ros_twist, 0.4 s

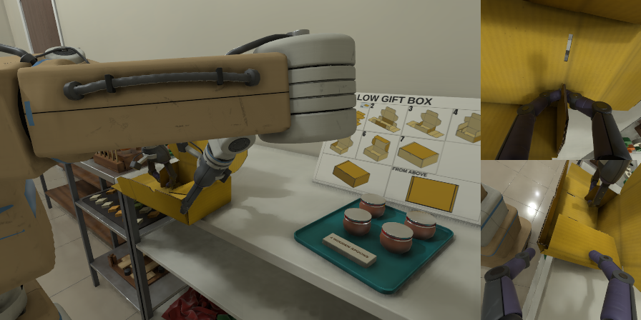R 404 -118 876, 11 63 -77, 92 22 32, 87, tips 0 -50 146, 0 54 146. L 475 106 816, 27 8 -96, -22 97 2, 0, tips 0 8 143, 0 -5 144. Base. Camera 4 -608 1178, 71 62 -33, 65 -76 -3

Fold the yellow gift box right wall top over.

right_twist: {linear: {x: -0.009, y: 0.014, z: 0.002}, angular: {x: 0.14, y: 0.13, z: -0.29}}
right_gripper: {position: 0.086}
right_thumb: {thumb_x: 0.000, thumb_y: 0.007, thumb_z: 0.000}
right_index: {index_x: 0.000, index_y: -0.010, index_z: 0.001}
left_twist: {linear: {x: 0.000, y: 0.000, z: 0.000}, angular: {x: 0.00, y: 0.00, z: 0.00}}
left_gripper: {position: 0.000}
left_thumb: {thumb_x: 0.000, thumb_y: 0.000, thumb_z: 0.000}
left_index: {index_x: 0.000, index_y: 0.000, index_z: 0.000}
cmd_vel: {linear: {x: 0.000, y: 0.000}, angular: {z: 0.000}}
